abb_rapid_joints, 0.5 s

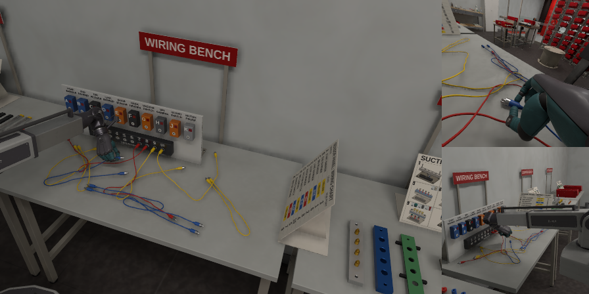R joints -8 82 211 -40 -102 153, 712 -57 62, 29 -33 -90, -75 -66 0, 0, tips 18 35 105, 19 59 105, 6 34 77, -8 30 70, -17 31 62. Torso joints 680. Base. Camera -51 -1108 1047, 68 44 -58, 58 -82 6
MoveAbsJ [-7.7,82.2,210.7,-39.7,-101.8,153.5], vmax, fine, tool0;
g_MoveTo 0.0;
Set_thumb [18.1,35.0,104.6];
Set_index [18.8,58.9,104.9];
Set_middle [6.4,33.6,76.9];
Set_ring [-8.0,29.8,69.7];
Set_little [-17.3,30.6,61.9];
Set_torso [680.0];
Set_base [0.0,0.0,0.0];

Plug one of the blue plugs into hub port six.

MoveAbsJ [-8.3,79.1,229.1,-39.2,-99.8,155.9], vmax, fine, tool0;
g_MoveTo 0.5;
Set_thumb [18.0,37.2,103.1];
Set_index [19.8,53.6,102.3];
Set_middle [6.3,33.8,77.2];
Set_ring [-8.1,29.8,68.8];
Set_little [-16.9,30.7,62.8];
Set_base [-0.1,0.1,0.0];
